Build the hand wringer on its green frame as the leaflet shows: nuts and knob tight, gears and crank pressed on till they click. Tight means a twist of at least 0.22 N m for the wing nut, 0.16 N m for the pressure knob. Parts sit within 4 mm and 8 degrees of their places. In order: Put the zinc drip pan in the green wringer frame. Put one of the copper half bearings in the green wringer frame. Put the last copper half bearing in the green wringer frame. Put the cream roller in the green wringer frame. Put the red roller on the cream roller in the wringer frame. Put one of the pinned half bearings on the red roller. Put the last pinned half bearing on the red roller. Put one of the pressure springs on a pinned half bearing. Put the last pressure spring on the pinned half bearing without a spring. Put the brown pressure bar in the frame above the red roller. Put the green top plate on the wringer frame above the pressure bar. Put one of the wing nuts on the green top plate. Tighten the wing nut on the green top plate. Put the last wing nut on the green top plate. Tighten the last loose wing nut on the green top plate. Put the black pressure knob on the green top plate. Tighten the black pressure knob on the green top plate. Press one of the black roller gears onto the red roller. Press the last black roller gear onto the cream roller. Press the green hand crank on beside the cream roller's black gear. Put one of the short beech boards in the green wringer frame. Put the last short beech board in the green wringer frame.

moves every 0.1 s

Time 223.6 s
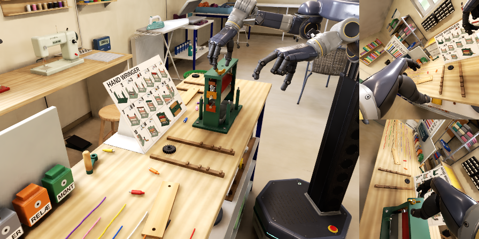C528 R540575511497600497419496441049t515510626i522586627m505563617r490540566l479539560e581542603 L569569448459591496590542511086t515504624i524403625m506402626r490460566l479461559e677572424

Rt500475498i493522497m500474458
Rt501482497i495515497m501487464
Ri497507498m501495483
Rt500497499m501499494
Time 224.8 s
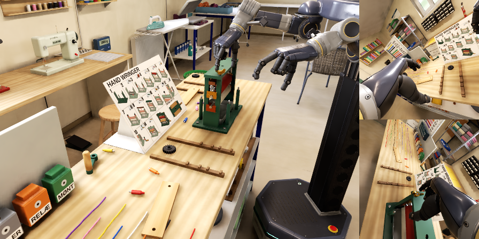C528 R545578515497600497419496441044t515506625i515587626m506543573r490540565l479539559e582542609 L569569448459591496590542511086t515504624i524403625m506402626r490460566l479461559e677572424

R498507510t500497499i500504499m500500501r500500501
R499502517r500500501l500500501
R505499518i500503500
R511499517
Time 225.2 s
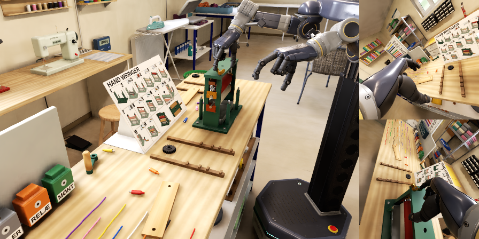C528 R545579521497600497419496441054t515501624i516597625m506543574r490540566l479539560e582544614 L569569448459591496590542511086t515504624i524403625m506402626r490460566l479461559e677572424

R515499512
R518499505i500495501e502495505
R518499497i500494501
R516499492i500494501
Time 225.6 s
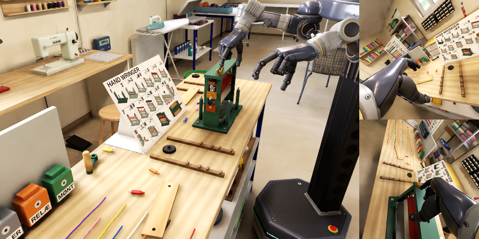C528 R552579522496600497419496442053t515501624i514594625m506543574r490540566l479539560e583542617 L569569448459591496590542511086t515504624i524403625m506402626r490460566l479461559e677572424

R512500487
R507500484i501497500
R499500484
R492500486
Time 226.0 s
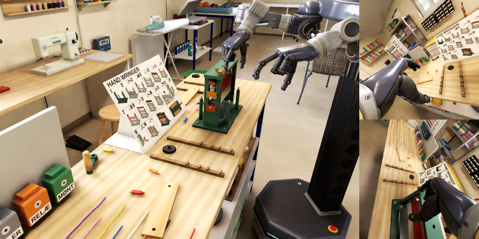C528 R553579515497600498419496442050t515501624i514588626m506543574r490540566l479539560e582542611 L569569448459591496590542511086t515504624i524403625m506402626r490460566l479461559e677572424

R487500490i502503500
R484500496i502505500
R483500504i501507500e500500500
R485499510500500501500i500507499
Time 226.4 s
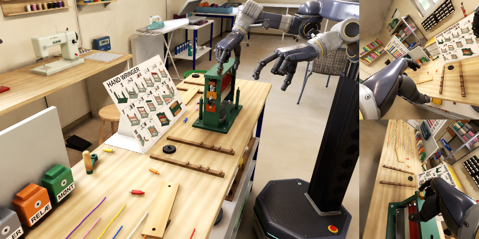C528 R546579514497600498419496441051t515501624i517591626m506543574r490540566l479539560e581543608 L569569448459591496590542511086t515504624i524403625m506402626r490460566l479461559e677572424

R489499516i499506499
R495499519i498505499
R502499520i497503499
R509499518i497500500
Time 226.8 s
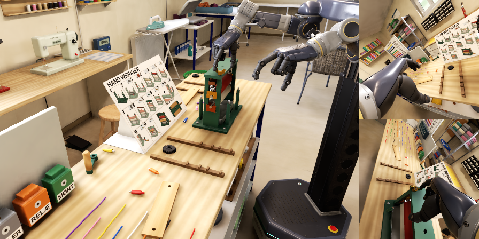C528 R545579521496600498419495441055t515501624i516599624m506543574r490540566l479539560e582544614 L569569448459591496590542511086t515504624i524403625m506402626r490460566l479461559e677572424

R514500513i498497500
R518500507i499495501
R519499500i500493501
R517499494i500493501e500493494
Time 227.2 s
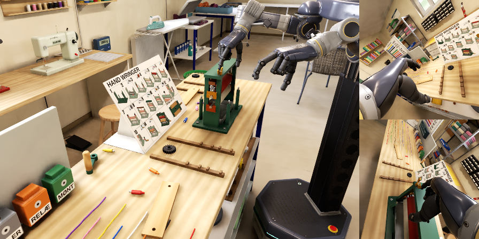C528 R551579522496600498419495442054t515501624i513596625m506543574r490540566l479539560e583543617 L569569448459591496590542510086t515504624i524403625m506402626r490460566l479461559e677572424

R513500488i501493501
R508500484
R501500483i502497501
R495500485i502499501
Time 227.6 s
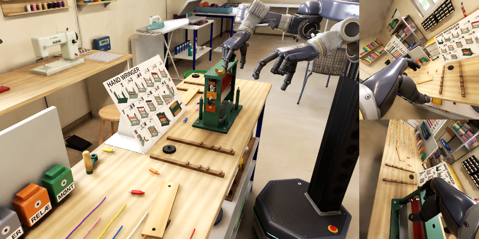C528 R553580515496600498419496441050t515501624i514589626m506543574r490540566l479539560e582542611 L569569448459591496590542511086t515504624i524403625m506402626r490460566l479461559e677572424

R489500489i502502500
R484499494
R483499502i502506499
R484500508i501508499
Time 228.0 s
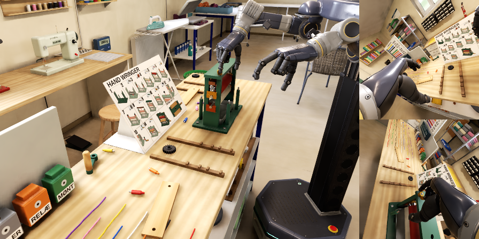C528 R547580513496600498419496441050t515501624i517589626m506543574r490540566l479539560e581543608 L569569448459591496590542511086t515504624i524403625m506402626r490460566l479461559e677572424

R488500514i500508499
R493499519i498506499e502499515
R500499520i498504500
R507499519i498501500
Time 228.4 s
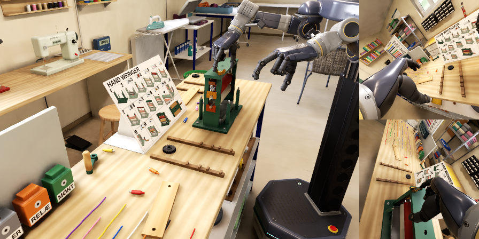C528 R544580520496600498419495441055t515501624i517599625m506543574r490540566l479539560e582543613 L569569448459591496590542511086t515504624i524403625m506402626r490460566l479461559e677571424

R513499515i498498500
R517500509i498495501
R518500502i498494501
R518499495i499493501
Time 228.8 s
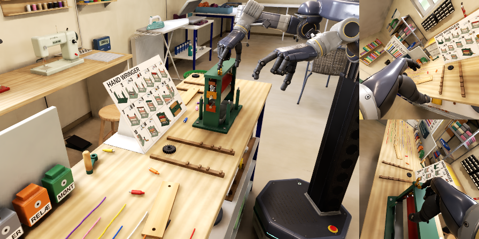C528 R551580523496600498419495442055t515501624i513598625m506543574r490540566l479539560e583543617 L569569448459591496590542510086t515504624i524403625m506402626r490460566l479461559e677572424

R515499489i500493501
R510500485i502494501e498496486
R503500484i502496501e498496484
R497500484i503498501
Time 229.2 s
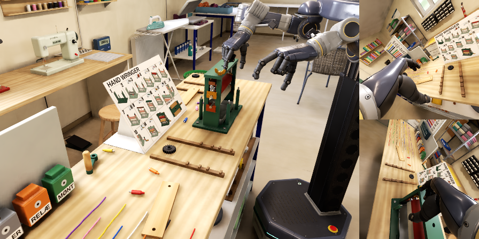C528 R553580516496600498419496442050t515501624i513589626m506543574r490540566l479539560e582542612 L569569448459591496590542511086t515504624i524403625m506402626r490460566l479461559e677572424

R490499487
R485500492i502503500
R484500500i501505499
R484500507i501508499
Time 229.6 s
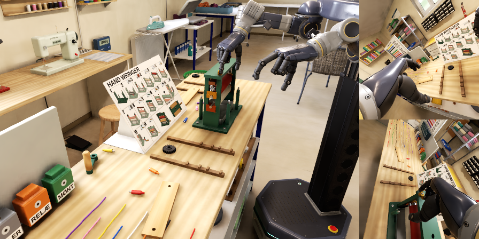C528 R547580513496600498419496441050t515501624i517588626m506543574r490540566l479539560e581543608 L569569448459591496590542511086t515504624i524403625m506402626r490460566l479461559e677572424

R487499513i500508499
R491499517i499507499
R497499520i498505499e502499515
R505500520e503498517
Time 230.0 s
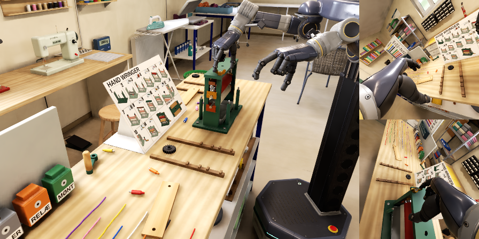C528 R544580520496600498419496441055t515501624i517598625m506543574r490540566l479539560e582544613 L569569448459591496590542511086t515504624i524403625m506402626r490460566l479461559e677571424

R512500516i497499500e503498514
R516499511i497497500
R518499504i498495500
R518499497i500494501
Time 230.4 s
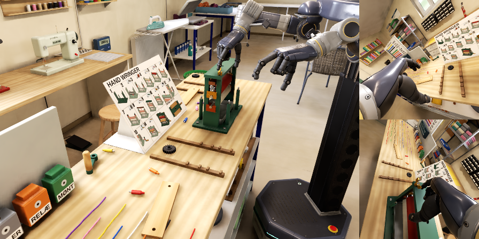C528 R550580523496600498419495441055t515501624i513598624m506543574r490540566l479539560e583543618 L569569448459591496590542510086t515504624i524403625m506402626r490460566l479461559e677572424

R516499490i501493501
R512500486
R505500484i502495501
R498500483i502497501
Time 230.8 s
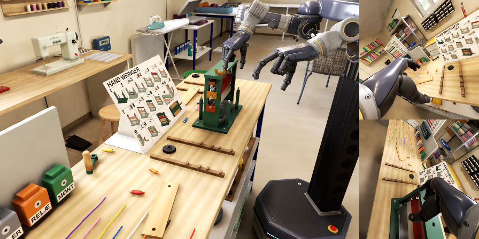C528 R553580517496600498419496442051t515501624i514590625m506543574r490540566l479539560e582542613 L569569448459591496590542511086t515504624i524403625m506402626r490460566l479461559e677572424

R492500486i502500501e498499485
R487500491e499499489
R484500498i502504500
R483500504i501507499
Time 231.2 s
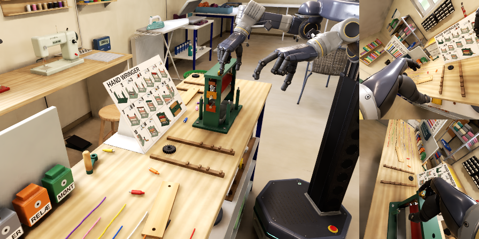C528 R548580513496600498419496441049t515501624i516587626m506543574r490540566l479539560e581543608 L569569448459591496590542511086t515504624i524403625m506402626r490460566l479461559e677572424

R486499511i500508499
R491499516i499508499
R495499512i498506499
R499499506
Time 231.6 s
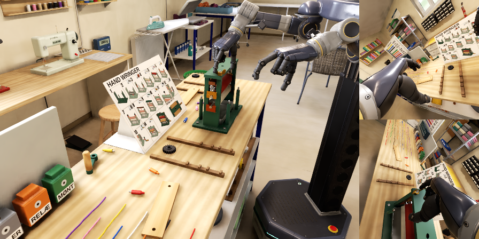C528 R544580517496600498419496441054t515501624i517597625m506543574r490540566l479539560e581544611 L569569448459591496590542511086t515504624i524403625m506402626r490460566l479461559e677572424

Ri498500500
Ri498499500
R501499502i498498500
R501499506i498497500
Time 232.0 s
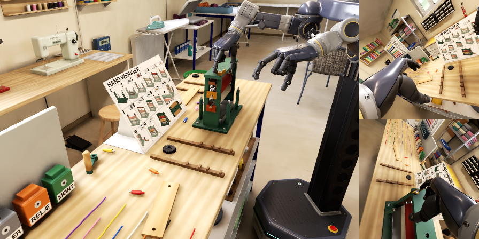C528 R544580517496600498419496441054t515501624i515597625m506543574r490540566l479539560e581544611 L569569448459591496590542511086t515504624i524403625m506402626r490460566l479461559e677572424

R502499510i498497500
R503499511i499496500
R505500510
R507500509i499496500
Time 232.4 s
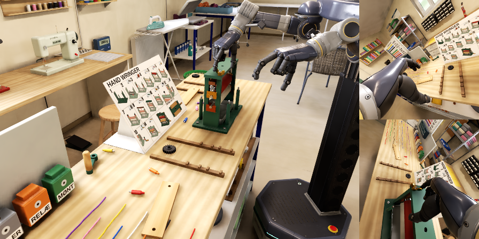C528 R545580521496600498419495441054t515501624i515596625m506543574r490540566l479539560e582544615 L569569448459591496590542511086t515504624i524403625m506402626r490460566l479461559e677572424

R510500508i499495501e502496507
R512499505i500494501
R512499504
R513499501i501491502
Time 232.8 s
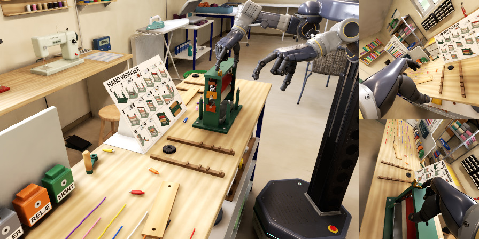C528 R548580523496600498419495442056t515501624i513600624m506543574r490540566l479539560e583543617 L569569448459591496590541511086t515504624i524403625m506402626r490460566l479461559e677572424

R514499499i501488502
R515499497i502486503
R515499496i504483503
R514499496i505481503
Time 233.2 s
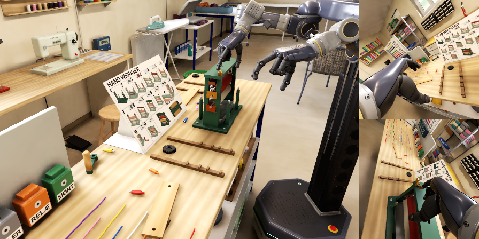C528 R550580522496600498418495443057t515501624i511603623m506543574r490540566l479539560e583542617 L568569448459591496590541511086t515504624i524403625m506402626r490460566l479461559e677572424

R512499497i506478504
Ri507476504
Ri507475504
Ri508473503
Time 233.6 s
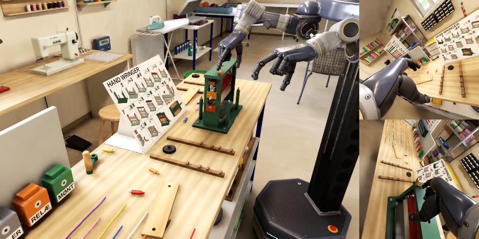C528 R550580522496600498417495444057t515501624i511601623m506543574r490540566l479539560e583542616 L568569448459591496590541511086t515504624i524403625m506402626r490460566l479461559e677572424

R512499496i508472503
R514499495i508471502
R515500495i508470502
R515500494i508470502
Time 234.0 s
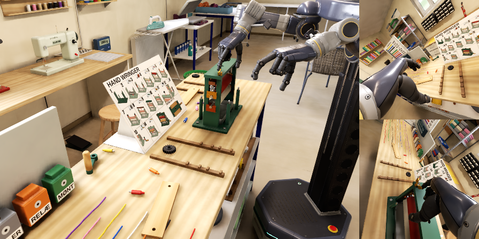C528 R550580522495600498417495445055t515501624i513599624m506543574r490540566l479539560e583542616 L568569448459591496590541510086t515504624i524403625m506402626r490460566l479461559e677572424

Ri508469502
Ri508468501
Ri508468501
Ri507467501
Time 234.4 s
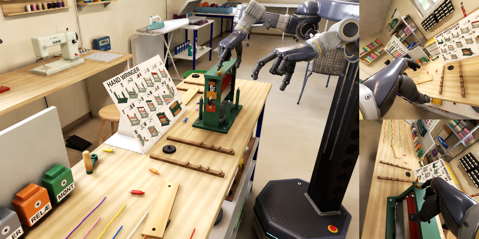C528 R550580522495600498417495445054t515501624i514597624m506543574r490540566l479539560e583542616 L568569448459591496590541510086t515504624i524403625m506402626r490460566l479461559e677572424

R516499495
R507493499i507466500
R495485504
R493476509500494499500e502495505
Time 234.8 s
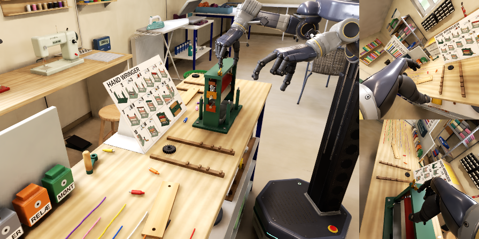C528 R547577523497600498418497443042t515501624i520571626m506543574r490540566l479539560e583542616 L569569448459591496590541511086t515504624i524403625m506402626r490460566l479461559e677572424

R496472515500494500500i503483498e504491510
R489484529500494500500i498518501e506501523
R482501542500493500500i496527501e508512534
R480509548500492499500i496524500
